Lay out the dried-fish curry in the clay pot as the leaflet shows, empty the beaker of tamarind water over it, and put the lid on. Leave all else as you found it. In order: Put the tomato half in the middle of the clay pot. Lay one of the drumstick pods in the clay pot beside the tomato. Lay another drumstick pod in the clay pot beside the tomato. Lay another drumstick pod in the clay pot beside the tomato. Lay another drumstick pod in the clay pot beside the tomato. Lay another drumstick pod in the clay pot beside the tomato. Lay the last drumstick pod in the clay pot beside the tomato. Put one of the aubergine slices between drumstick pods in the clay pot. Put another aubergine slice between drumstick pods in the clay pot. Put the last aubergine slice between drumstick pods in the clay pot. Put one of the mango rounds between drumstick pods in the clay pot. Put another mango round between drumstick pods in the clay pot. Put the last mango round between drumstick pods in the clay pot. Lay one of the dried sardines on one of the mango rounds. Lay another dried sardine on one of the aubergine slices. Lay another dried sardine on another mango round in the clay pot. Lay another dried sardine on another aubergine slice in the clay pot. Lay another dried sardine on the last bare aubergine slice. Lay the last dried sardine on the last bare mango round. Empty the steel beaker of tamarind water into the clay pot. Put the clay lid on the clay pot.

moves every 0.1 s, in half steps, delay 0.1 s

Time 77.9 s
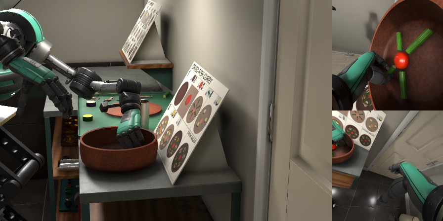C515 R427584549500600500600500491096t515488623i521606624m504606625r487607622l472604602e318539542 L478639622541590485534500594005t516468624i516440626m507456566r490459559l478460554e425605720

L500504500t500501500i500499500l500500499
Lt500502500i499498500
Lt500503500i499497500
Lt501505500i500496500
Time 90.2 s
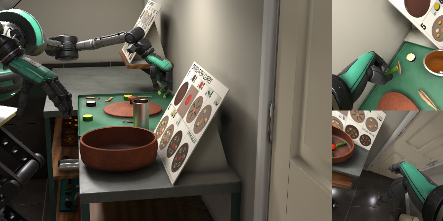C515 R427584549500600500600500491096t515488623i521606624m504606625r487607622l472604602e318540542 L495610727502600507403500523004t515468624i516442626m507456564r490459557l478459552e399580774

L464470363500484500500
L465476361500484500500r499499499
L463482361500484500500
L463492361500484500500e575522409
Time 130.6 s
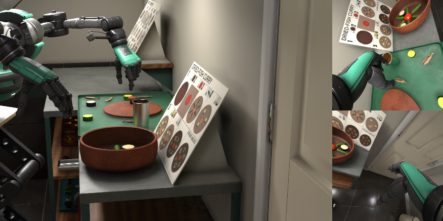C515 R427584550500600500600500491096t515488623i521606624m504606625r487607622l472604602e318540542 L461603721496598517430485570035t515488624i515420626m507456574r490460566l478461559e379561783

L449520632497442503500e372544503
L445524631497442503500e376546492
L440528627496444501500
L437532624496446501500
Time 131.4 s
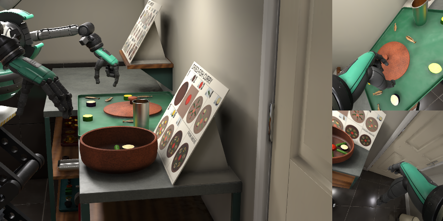C515 R427584549500600500600500491096t515488623i521606624m504606625r487607622l472604602e318540542 L437614769487599503401487506035t515488624i515420626m507456574r490460566l478461559e337573776

L426540599498464499500e435512455
L438534582498472499500e457512464
L453526564500480500500
L469516540500488500500
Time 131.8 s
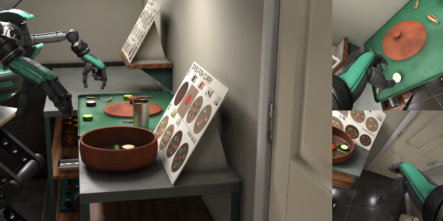C515 R427584550500600500600500491096t515488623i521606624m504606625r487607622l472604602e318540542 L422622789488599498403488480035t515488624i515420626m507456574r490460566l478461559e323577766

L485508518
hold
hold
hold
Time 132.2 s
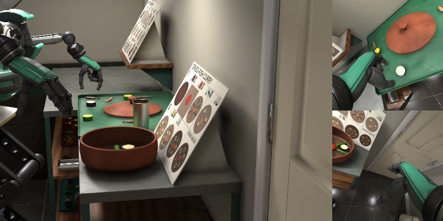C515 R427584549500600500600500491096t515488623i521606624m504606625r487607622l472604602e318540542 L418624794488599497404488475035t515488624i515420626m507456574r490460566l478461559e321577764

L500500500
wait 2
L503518484
L504540470e497474503
L505556468e494456506
L501556477t500497500i499503500e502446513
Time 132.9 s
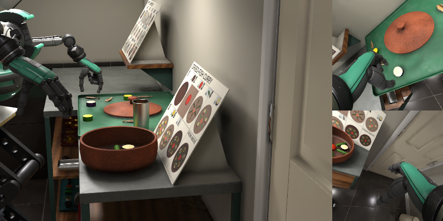C515 R427584549500600500600500491096t515488623i521606624m504606625r487607622l472604602e318539542 L419628791488599497404488475035t515488624i515420626m507456574r490460566l478461559e321576764

L500550487t500495500i499505500e509466511
L501532496i500505500e508478509
L498522499t500496500i500506500e504488506
Lt500496500i500506500e501492503
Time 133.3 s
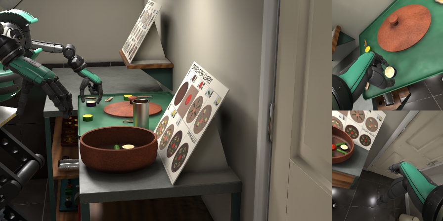C515 R427584549500600500600500491096t515488623i521606624m504606625r487607622l472604602e318540542 L419638788488599497404488475029t515484624i515424626m507456574r490460566l478461559e322568767

L500500500500498500500t500496500i500507500
Lt500496500i500507500
Li501505499
Lt501492499i502509498m500500498r500500498l501499498
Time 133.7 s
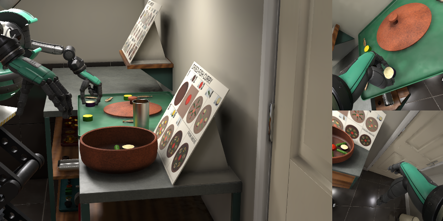C515 R427584549500600500600500491096t515488623i521606624m504606625r487607622l472604602e318539542 L419638788488599497404488474024t515482625i515429626m507456574r490460566l478461559e322567767

Lt501487498i502512497m500500497r500500497
L500492500i501511497m500500497l501500497
L500482500t501486497i501513497m500500497r500500497l500500498
L501470498m500500497r500500497l500500498
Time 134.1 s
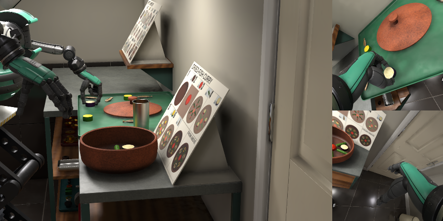C515 R427584549500600500600500491096t515488623i521606624m504606625r487607622l472604602e318539542 L419638788488599497404488474023t515481625i515430626m507456571r490460564l479460557e322567767

L501458496m500500497r500500497l500500498e495494496
L509446486e497498497
L515438474m500500497r500500497l500499498
L526436454499502502500
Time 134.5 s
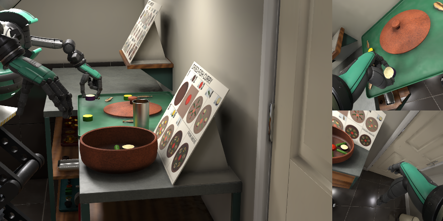C515 R427584549500600500600500491096t515488623i521606624m504606625r487607622l472604602e318540542 L420630787488599497404488474022t515480624i515430626m507456568r490460560l479460555e321566767

L539438435m500500497r500499497l500499498
L550444416499502502500e544498532
L557452401499502502500m500499498l500499498
L563458390r499499499
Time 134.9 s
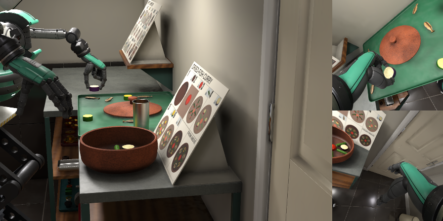C515 R427584549500600500600500491096t515488623i521606624m504606625r487607622l472604602e318540542 L427618775487599497404487475022t515480624i515430626m507456564r491459557l479459552e325564770

L561466383499502502500
L558470378499502502500e615496546
L555474375499502502500r500498499e630498540
L551478374499502502500e642492529
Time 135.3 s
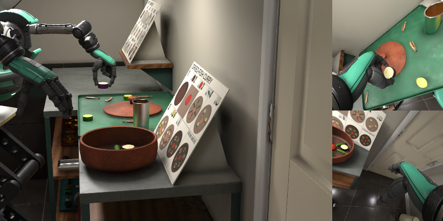C515 R427584549500600500600500491096t515488623i521606624m504606625r487607622l472604602e318540542 L441610748486599497404486477023t515480624i515430626m507455563r490458556l478458551e351562782

L546482372
L539488367499502502500
L535488366
L531494365499504502500e660486464
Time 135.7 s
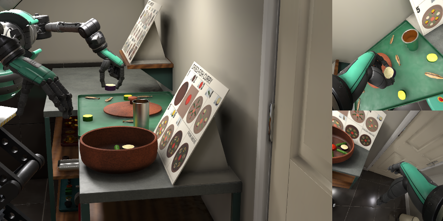C515 R427584550500600500600500491096t515488623i521606624m504606625r487607622l472604602e318540542 L450606721485599497404484478023t515480624i515430626m507455563r490457556l478458551e383560782

L526498363e657484442
L519502363e649486424
L514506361499502502500e635490413
L507510361e623494398
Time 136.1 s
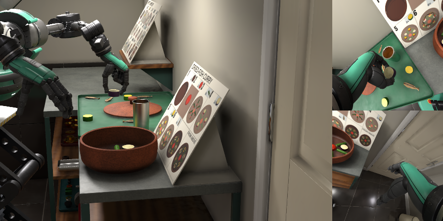C515 R427584549500600500600500491096t515488623i521606624m504606625r487607622l472604602e318540542 L455606697483599497404483479023t515480624i515430626m507455563r490457556l478458551e406558773

L503512362498504499500e608498389
L496518361e593504382
L494520363497502501500e577504372
L490524363499502502500e563508370
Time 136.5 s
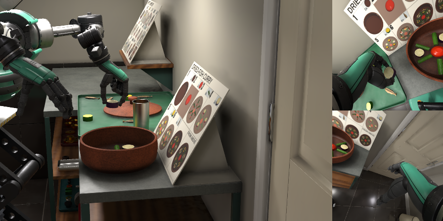C515 R427584549500600500600500491096t515488623i521606624m504606625r487607622l472604602e318540542 L456609669482598497403482481023t515480624i515430626m507455563r490457556l478458551e429557750

L485526364e550512367
L483526370498502499500e534514368
L482526380498502499500e521514382
L484524399e509514399
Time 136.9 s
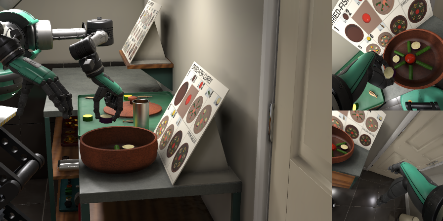C515 R427584549500600500600500491096t515488623i521606624m504606625r487607622l472604602e318540542 L453614638481598497404481482023t515480624i515430626m507455563r490457556l478458551e441560717

L487518421497502501500e502512420
L491510451
L496506480
hold
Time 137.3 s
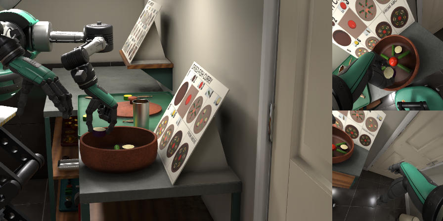C515 R427584549500600500600500491096t515488623i521606624m504606625r487607622l472604602e318540542 L451618624480598497404480483023t515480624i515430626m507455563r490457556l478458551e441561706

hold
hold
hold
L496518499
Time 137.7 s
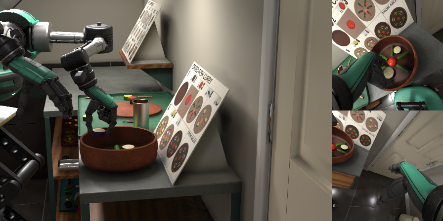C515 R427584549500600500600500491096t515488623i521606624m504606625r487607622l472604602e318540542 L451618624480598496404480483023t515480624i515430626m507455563r490457556l478458551e441562706

L492538497
L490556499
L492560499
L494554500
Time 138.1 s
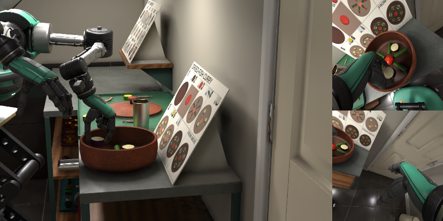C515 R427584549500600500600500491096t515488623i521606624m504606625r487607622l472604602e318540542 L449626623480598496404480483023t515480624i515430626m507455563r490457556l478458551e441565706

L496546499
L500534500e499510496
L500526500t501491499i501510498
L500514500t500497500i500503500
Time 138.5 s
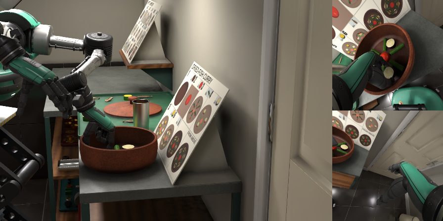C515 R427584549500600500600500491096t515488623i521606624m504606625r487607622l472604602e318540542 L449635623480598496404480483023t515480624i515430626m507455563r490457556l478458551e440569705

L500508500t500501500i500499500
Lt500501500i500499500
Lt500502500i500498500
Lt500502500i500498500
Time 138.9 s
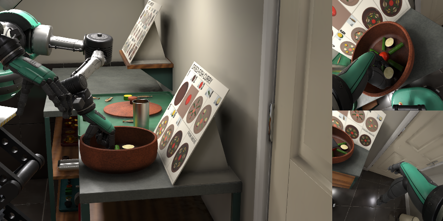C515 R427584549500600500600500491096t515488623i521606624m504606625r487607622l472604602e318540542 L449637623480598496404480483026t515482624i515428626m507455563r490457556l478458551e440570704

L499500502t500504500i500494500m500500502r500501501l500501501
Lt500503500m500501505r500501502
Lt500501500m500502507r500502506l501502505
L500500500t500499500m500501507r500501504l501501504
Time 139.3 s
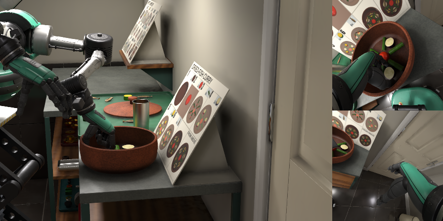C515 R427584549500600500600500491096t515488623i521606624m504606625r487607622l472604602e318540542 L449637623480598496403480483031t515486624i515423626m507456567r490458557l478459552e440570705

L500494500i500499499m499500505l501502504
L500484500m499499504r500502503l501501503
L500472500r500502503
L500460500m500500501r500501503l500500502
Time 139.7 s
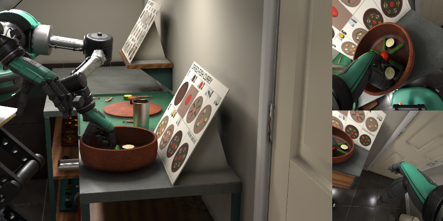C515 R427584549500600500600500491096t515488623i521606624m504606625r487607622l472604602e318540542 L449635623480598496404480483030t515484624i515422625m506456574r490460562l479462557e441570705

L501448504t500502500i500498501r500500502
L502436513503502499500l500500501
L502432532504504499500i500499500r500499501l500499501e502460524
L502436556507506498500r500499501
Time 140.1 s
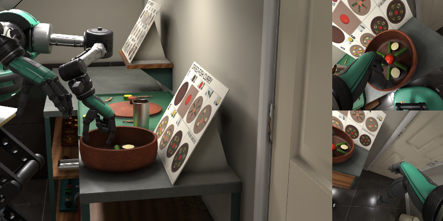C515 R427584549500600500600500491096t515488623i521606624m504606625r487607622l472604602e318540542 L449624625481598497403481484033t515486624i515420626m506457574r490461565l479462559e441566706

L506446582509508499500
L506462606511510499500
L507476621513512498500e482476608
L507490627514512496500e472480613
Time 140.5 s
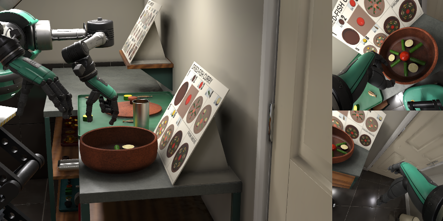C515 R427584549500600501600500491096t515488623i521606624m504606625r487607622l472604602e318540542 L450614646483598505402483489033t515486624i515421625m506457574r490460566l479461560e439558726

L509504630514512496500e461488614
L506518631515512499500e452500617
L507524623513512498500e444506610
L504530611511510498500e440508596
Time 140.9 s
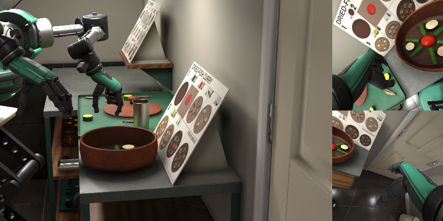C515 R427584549500600501600500491096t515488623i521606624m504606625r487607622l472604602e318540542 L452615669486598515401486496033t515486624i515420625m506457574r490460566l479461560e433556744

L504528592509508499500
L501524570506506500500
L502516543
L502508520
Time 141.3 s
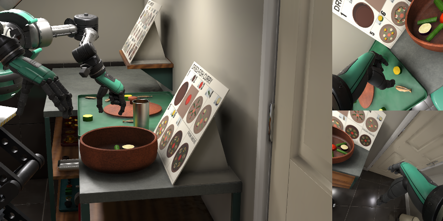C515 R427584550500600500600500491096t515488623i521606624m504606625r487607622l472604602e318540542 L452621687488597520401487500033t515486624i515420625m506457574r490460566l479461560e422558760

hold
hold
L501500498501500498500
hold
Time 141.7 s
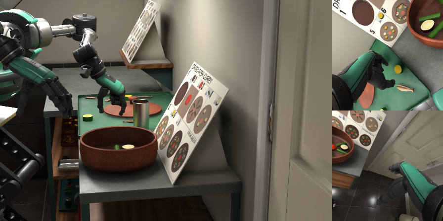C515 R427584549500600500600500491096t515488623i521606624m504606625r487607622l472604602e318540542 L453621688488597521401487500033t515486624i515420625m506457574r490460566l479461560e419559762

hold
hold
L504516499
L509536499
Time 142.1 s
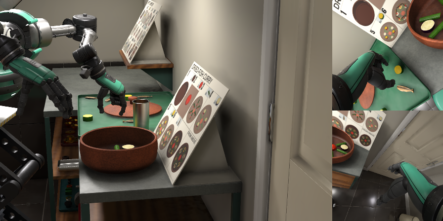C515 R427584549500600500600500491096t515488623i521606624m504606625r487607622l472604602e318540542 L453622688489597521401488500033t515486624i515420625m506457574r490460566l479461560e420559762

L511552499
L513554500
L509552499e507516492
L503544499t500497500i500503500e507512492
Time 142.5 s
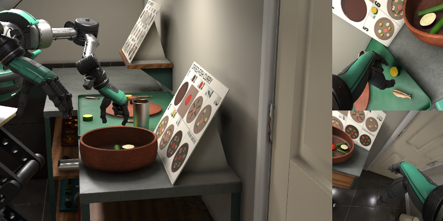C515 R427584549500600500600500491096t515488623i521606624m504606625r487607622l472604602e318540542 L455632688488597521401488500033t515486624i515420625m506457574r490460566l479461560e421563761

L500532500t500495500i500505500
L500524500t500495500i500505500
L500512500t500495500i500505500
Lt500496500i500505500
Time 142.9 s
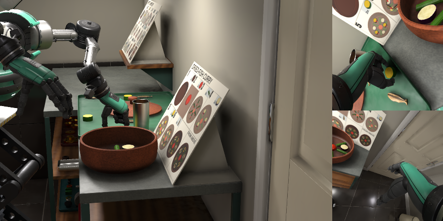C515 R427584549500600500600500491096t515488623i521606624m504606625r487607622l472604602e318540542 L456638688488597521401488500026t515482625i515425625m506457574r490460566l479461560e422565760

Lt500496500i500505500
Lt500496500i500505500
Lt500499500i500501500
Lt501495499i501505499m500500499r500500499l500500499
Lt501490498i501509498m500500497r500500497l500500497
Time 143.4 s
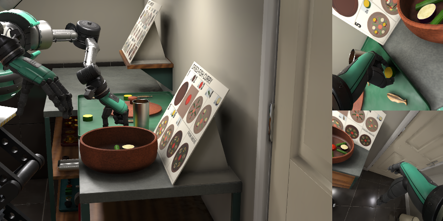C515 R427584549500600500600500491096t515488623i521606624m504606625r487607622l472604602e318540542 L455638688489597521401488500022t515479625i515428626m506457574r490460566l479461560e422565760

L500494500t501488497i501511497l501500497
L500482500m500500497r500500497
L501468496500502500500t500489498i501512498m500500497r500500497l501499498
L499456489499504502500m500500497l500500498
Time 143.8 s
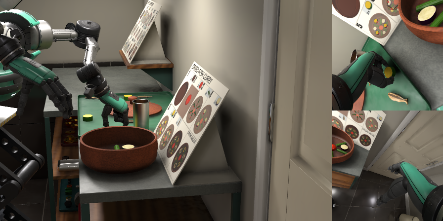C515 R427584549500600500600500491096t515488623i521606624m504606625r487607622l472604602e318540542 L456636688489597521401488500019t515477624i515429625m506457570r490460562l479461556e422565760

L498446474499512502500m500500497r500500497l500500498
L499440453501522503500m500500497l500500498
L499442430501536503500m500500497r500499497l500499498e531468460
L497444408502548505500
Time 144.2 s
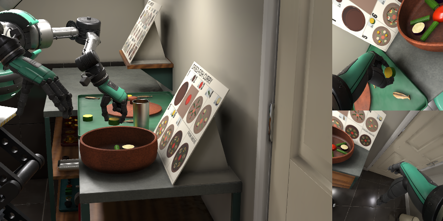C515 R427584550500600500600500491096t515488623i521606624m504606625r487607622l472604602e318540542 L455624679490597523402487515020t515478624i515430625m506457566r491460559l479460553e425560756

L498452389502558507500m500499498l500499498
L496466374502566507500m500499498r499499499
L496480368502568507500e546488410
L496496370501562504500e540492406
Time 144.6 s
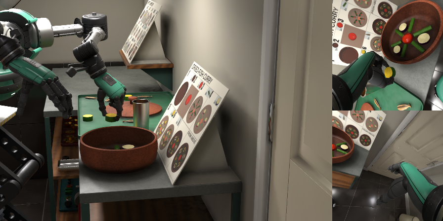C515 R427584549500600500600500491096t515488623i521606624m504606625r487607622l472604602e318539542 L455617658496596527415482550020t515478624i515430625m506456563r490459557l478459552e432556745

L496506387501550503500m500499499r500499499l500499499
L498512413499534502500
L500510445499520502500
L500506477
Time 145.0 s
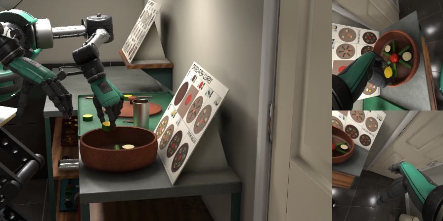C515 R427584549500600500600500491096t515488623i521606624m504606625r487607622l472604602e318540542 L455618636503596529436479574021t515478624i515430625m506455562r490458556l478458551e440556725

L499502496498502499500
hold
hold
hold
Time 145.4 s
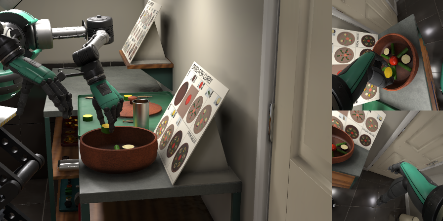C515 R427584549500600500600500491096t515488623i521606624m504606625r487607622l472604602e318540542 L455618636503596528437480575021t515478624i515430625m506455562r490458556l478458551e440557725

L498518506
L496536511
L495554513
L496558511
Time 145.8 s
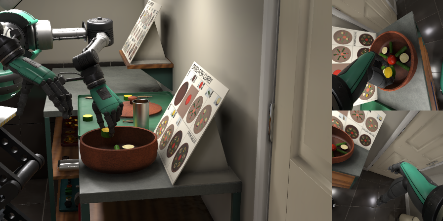C515 R427584549500600500600500491096t515488623i521606624m504606625r487607622l472604602e318540542 L454623637503596528437480575021t515478624i515430625m506455562r490458556l478458551e440559726

L497556508e499520502
L499544504
L500534500
L498526499t501491498i502509498
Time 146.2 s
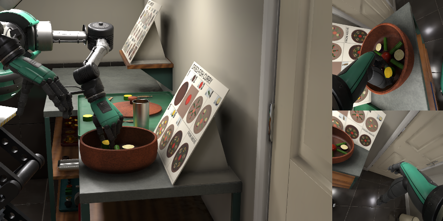C515 R427584549500600500600500491096t515488623i521606624m504606625r487607622l472604602e318540542 L454634638503596529437480575021t515478624i515430625m506455562r490458556l478458551e440564726

L500516500t500497500i500503500
L500508500t500501500i500499500
Lt500501500
L500500500t500502500i500498500
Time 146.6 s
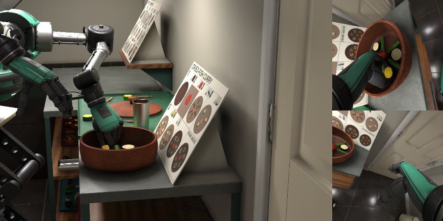C515 R427584549500600500600500491096t515488623i521606624m504606625r487607622l472604602e318540542 L454637638503596529437480575023t515479625i515428626m506455562r490458556l478458551e440565726

Lt500502500i500498500
Lt500505500i500495500m500501502r500501501l500501501
Lt500503500m500501505r500503503
Lm500501506r500502506l501502505
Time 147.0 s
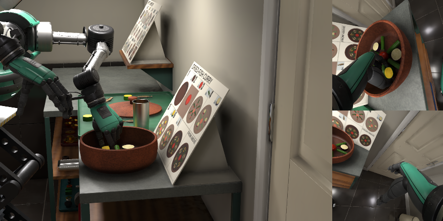C515 R427584549500600500600500491096t515488623i521606624m504606625r487607622l472604602e318540542 L454637638503596528437480575028t515483625i515425626m506455564r490458557l478458551e439565726

Lm500500506l501501503
L500494500m500500506l501501506
L500484500m500501505r500500502
L499470502r500500502l500501504
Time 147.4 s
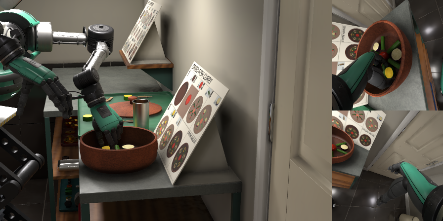C515 R427584549500600500600500491096t515488623i521606624m504606625r487607622l472604602e318540542 L454636638503596528437480575029t515483624i515423626m506456572r490460562l479460557e439565726

L499456502m500500502r500500502
L501446511t500503500i500497500r500500502
L504438527498502499500r500500502e490466535
L505442553496502501500e480468565
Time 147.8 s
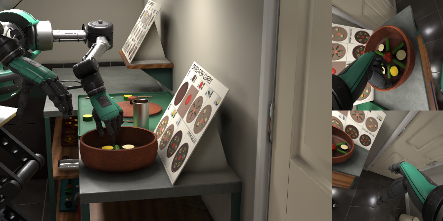C515 R427584549500600500600500491096t515488623i521606624m504606625r487607622l472604602e318540542 L454627639504596528437480575030t515484624i515421626m506456574r490460565l478461559e439562727

L507452578494502500500t500505500e465478596
L508468602491504501500e447492619
L508478619487506500500e423500634
L502486630487506500500e398506638
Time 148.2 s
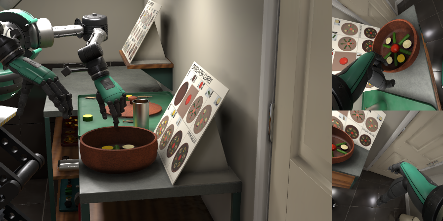C515 R427584549500600501600500491096t515488623i521606624m504606625r487607622l472604602e318540542 L456618656505597522439485578034t515487624i515420626m506456574r490460566l478461560e432557745

L492492635487506500500e374512635
L484496634485506501500t500499500e354516619
L476504633484506503500e339520601
L469504627485506501500
